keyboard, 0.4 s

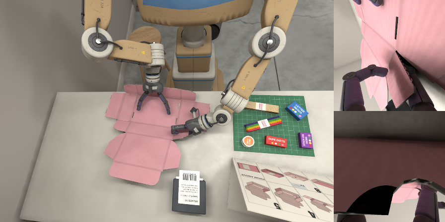R -176 755 283, -13 74 -66, 98 0 -19, 126, tips 0 -75 145, 0 75 146. L -85 753 157, -85 47 -21, 50 86 -10, 0, tips 0 0 146, 0 -11 108. Base. Camera 1573, -14 93 34, 99 15 0

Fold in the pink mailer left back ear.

R> f3 x8 thumb 0 1 1 index 0 -1 1
